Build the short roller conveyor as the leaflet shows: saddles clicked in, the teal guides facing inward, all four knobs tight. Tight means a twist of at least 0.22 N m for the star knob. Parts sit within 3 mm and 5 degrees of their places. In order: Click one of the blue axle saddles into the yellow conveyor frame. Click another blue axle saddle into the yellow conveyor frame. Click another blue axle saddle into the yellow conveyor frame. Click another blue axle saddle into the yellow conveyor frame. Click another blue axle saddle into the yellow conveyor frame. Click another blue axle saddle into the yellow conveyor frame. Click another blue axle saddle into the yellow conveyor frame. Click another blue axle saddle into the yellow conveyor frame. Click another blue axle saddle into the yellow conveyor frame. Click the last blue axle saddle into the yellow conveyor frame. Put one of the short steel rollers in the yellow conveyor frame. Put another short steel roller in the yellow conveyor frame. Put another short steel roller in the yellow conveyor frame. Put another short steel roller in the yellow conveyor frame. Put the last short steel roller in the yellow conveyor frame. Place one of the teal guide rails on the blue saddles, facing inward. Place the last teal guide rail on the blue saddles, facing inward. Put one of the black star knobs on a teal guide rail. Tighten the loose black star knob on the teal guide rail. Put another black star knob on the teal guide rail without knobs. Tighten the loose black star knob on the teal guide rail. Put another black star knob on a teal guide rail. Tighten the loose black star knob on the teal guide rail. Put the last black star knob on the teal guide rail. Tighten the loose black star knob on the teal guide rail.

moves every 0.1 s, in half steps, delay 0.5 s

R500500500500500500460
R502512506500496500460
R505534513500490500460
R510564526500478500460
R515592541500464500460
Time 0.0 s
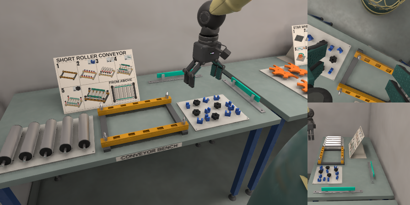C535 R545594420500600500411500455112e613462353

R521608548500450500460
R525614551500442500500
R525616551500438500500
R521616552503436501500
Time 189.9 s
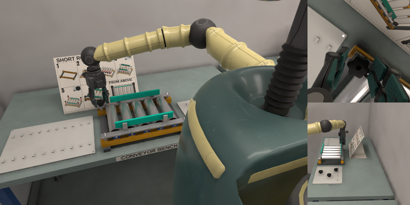C535 R431643464500600500570500571047e549562458

R500500500500580500500
R500500500500596500500e496482495
R500500500500602500500
R498500501500602500500e495482493
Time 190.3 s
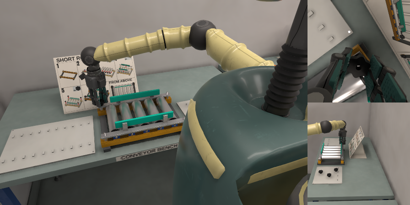C535 R431643464500600500560500580036e549562458

R498500501502602499500
R498500501502604499500e492476490
R498500501502604499500
R498500501500606500500e491472488
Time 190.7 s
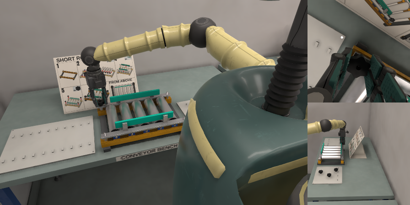C535 R431643464500600500595500532036e548558457

R498500501500606500500
R498500501502606499500e488472485
R498500501502608499500
R498500501500608500500e485470482
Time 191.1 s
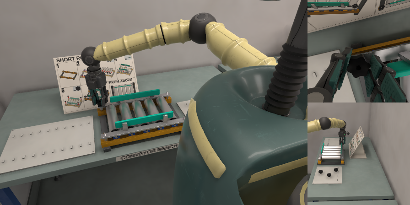C535 R431643463500600500590500457036e547553455

R498500501500606500500
R498500501500606500500e482468479
R496500501500608500500e482470479
R496500501500610500500
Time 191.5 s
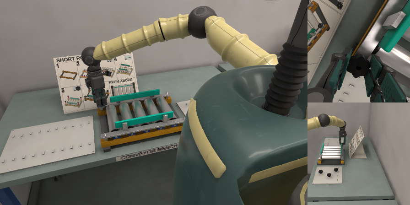C535 R432643463500600500532500405036e545547452

R497500503500612500500e477466472
R499500503500612500500
R499500503500612500500e476468468
R499500503500612500500
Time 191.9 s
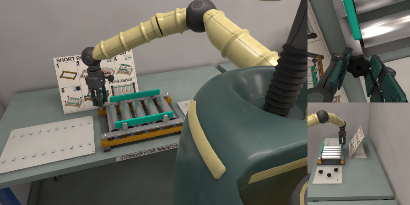C535 R431643463500600500453500411036e542540447

R499500504500610500500e473470465
R501500504502602499500
R501500504502592499500e475474466
R501500504502580499500
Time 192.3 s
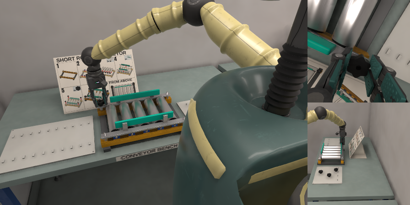C535 R431643463500600500403500475036e537532441

R501500504502566499500e484486480
R501500504502552499500e497500499
R501500504500538500500
R503502503500520500500
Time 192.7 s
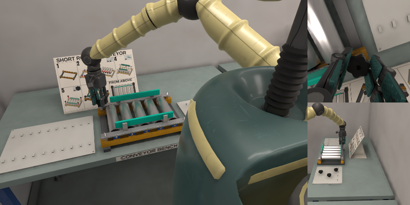C535 R431643463500600500414500552036e532526433

hold
hold
R500500500500500500500
hold
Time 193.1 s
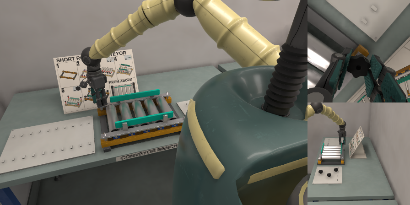C535 R431643463500600500445500583036e531525432

hold
hold
hold
hold
hold
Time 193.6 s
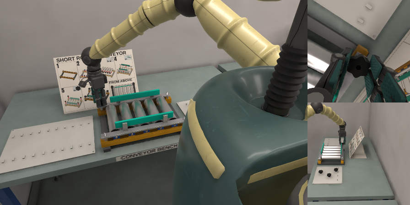C535 R431643463499600500448500586036e530525431

hold
R500500500500500500514
R500500500500500500512
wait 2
R499494498
R500474500502500499500
R503446501502498499500
R516416503500490500500e534458494
R538402505499480498500e558448502
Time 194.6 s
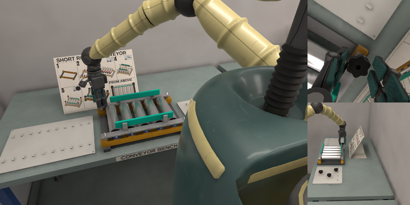C535 R431643463499600500448500586048e530525431

R575422513499464498500e585446516
R609454518500452500500e609452531
R628480520498442501500e625466540
R635492519497436499500e633480543
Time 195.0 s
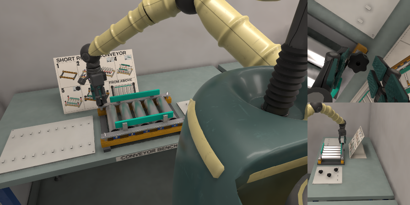C535 R432635463500600501447499585048e534519430

R634500517499430498500e633492543
R632502518499424498500e636502542
R634504517499420498500e640512539
R636506519499418496500e642520534
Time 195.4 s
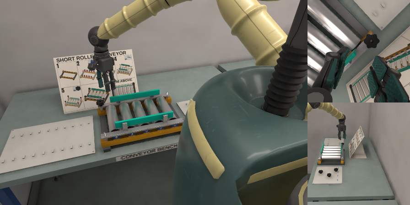C535 R449621467499600501425499566048e556508435

R638504518499418496500e644526527
R636500519499416498500e648528516
R636498519499416498500e648534508
R636498517499416498500e645538501
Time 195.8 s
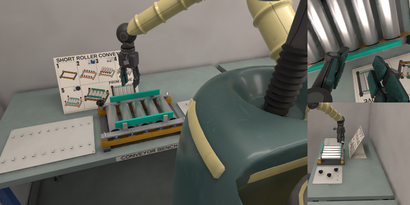C535 R478620471499600501402499518048e586508444

R636498517499418498500e642542493
R634500517499420498500e639544484
R632510518499424498500e630550478
R626528518499430498500e618556479
